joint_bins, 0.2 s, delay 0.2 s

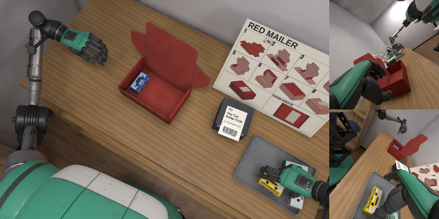R joints 77 93 -72 99 131 -74 -81, 417 -394 91, 1 7 -100, 21 98 7, 96, tips 15 -11 123, 24 104 125, 6 105 126, -10 40 66, -22 39 59. L joints 55 38 4 59 104 -114 -76, 530 335 151, 2 -58 -81, -3 81 -58, 44, tips 15 -18 124, 21 -76 125, 4 -77 126, -13 -77 121, -27 -79 109. Torso joints 182. Base. Camera 200 -77 960, 31 13 -94, 43 -90 2

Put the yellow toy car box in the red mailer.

125 125 126 124 128 131 124 255 128 128 128 128 128 128 128 128 128 128 128 128 128 128 128 128 128 128 128 128 128 128 118 128 128 128 128 128 128 128 128 128 128 128 128 128 128 128 128 128 128 128
